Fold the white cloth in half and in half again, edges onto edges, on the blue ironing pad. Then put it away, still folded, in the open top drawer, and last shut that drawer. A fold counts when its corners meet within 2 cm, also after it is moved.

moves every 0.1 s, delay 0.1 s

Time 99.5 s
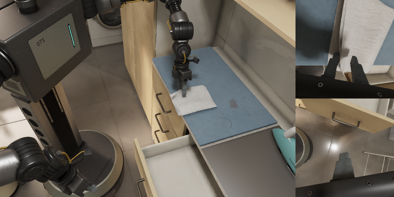C547 R459696325543590505568472433000e384613285 L545706448510595471531469410028e525612522

L497476507505500502500
L496472509509498503500
L496478504510489503500e502476480
L495488498510479502500
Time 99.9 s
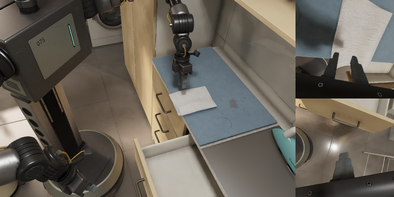C547 R459696325543590505568472433000e384613285 L544698451508597476532475409028e524606522

L494496493510469500500
L493498491510463498540
L492500491509460496540
L492501491507459493540e502495451
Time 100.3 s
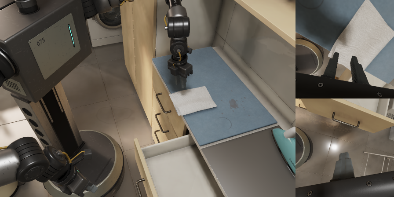C547 R459696325542590505568472433000e384613285 L541695449514599496570487429029e526601508

L492503491505459491540e499494449
L492505491504460489531e496492447
L492508491502460487500e493492445
L493510492500461485500e492497449
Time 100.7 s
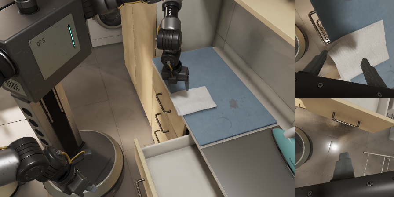C547 R459696325543590505568472433000e384613285 L538697445524596514595480475080e526599489

L493511493498466485500e492502456
L494510494497473487500e491501463
L496508496497480489500e492501471
L497505497498486492500
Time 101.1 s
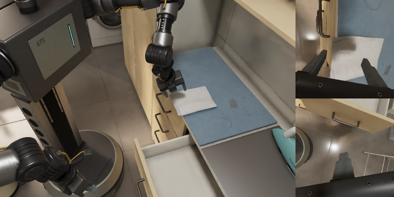C547 R459696324543590505568472433000e384613285 L535701442534591524591461517080e523598471

L498503498499492496500
hold
hold
L500500501
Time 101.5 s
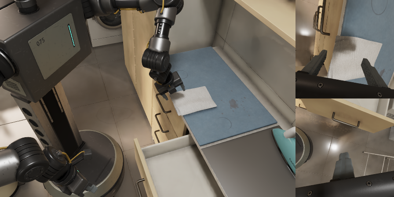C547 R459696324543590505568472433000e384612285 L535702441536589527586457526080e521599465

hold
hold
L504501502498500501500
L509502504496501502500
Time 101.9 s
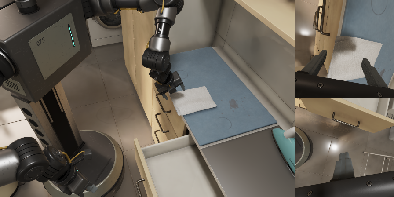C547 R459696324543590505568472433000e384613285 L535702441536589527586457526080e522599465

L514503506495501504500
L516503507494501505500
L517503507493500505500
L517504507492501505500e508507536
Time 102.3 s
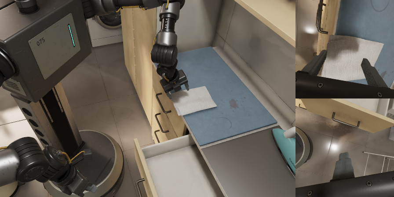C547 R459696325543590505568472433000e384613285 L540703443532592521589463528080e524600474

L513508508491501505500e509515544
L509511510490501505500
L503512512490501504500
L497511513492501503500e503515537
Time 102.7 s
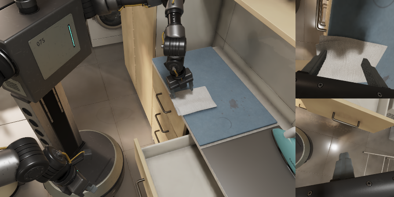C547 R459696324543590505568472433000e384613285 L545706447526596509591473531080e527604490

L491508512e501513528
L489506511e501512518
L490504506e500506509
L492502502
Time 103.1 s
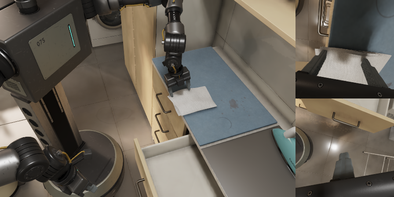C547 R459696325542590505569472433000e384613285 L542710451523597502592477532080e528609501

L495503501
hold
hold
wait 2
L499499500
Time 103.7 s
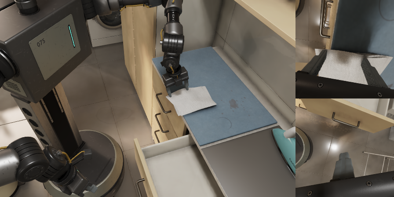C547 R459696325543590505568472433000e384613285 L540710452523597502592477532080e528610501

L499494500501500499500
L498488500503500498500
L497483498505499496500
L495481494507499495500e498480471
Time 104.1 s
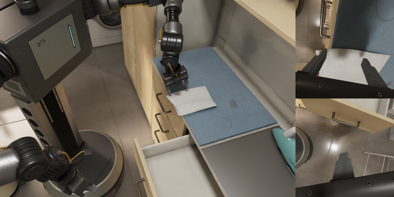C547 R459696325543590505569472433000e384613285 L540707452525597505592475531080e528609500

L493485488509499495500e496481456
L492491484510499495500
L492497482510499495500e492493447
L493498482509499495500e488491446
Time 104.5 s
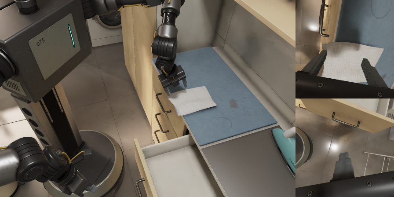C547 R459696324543590505568472433000e384613285 L537702447531594516589465529080e527602486

L494499485508499496500e488494454
L495499489506499497500
L497499495
L499500498501500499500
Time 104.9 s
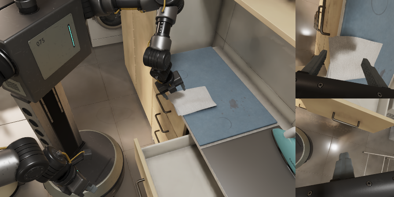C547 R459696324543590505568472433000e384613285 L535702441536590526587458526080e522600468

hold
hold
hold
L501502504497500502500
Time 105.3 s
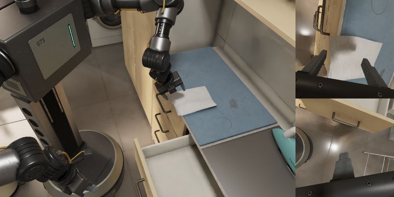C547 R459696325543590505569472433000e384613285 L535702441536589526586457526080e522600466

L502505509494501504500
L504508514491501506500
L504509515490501507500
L505510514490501507500
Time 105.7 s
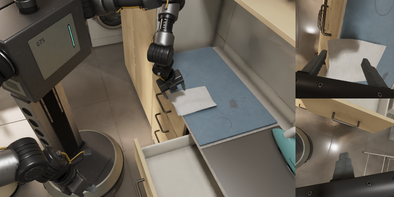C547 R459696324543590505568472433000e384613285 L536704445531593518589465529080e525601475

L504511512490501506500
L502513509492501505500
L501515506494501503500e504520529
L501514503495500501500e503521521
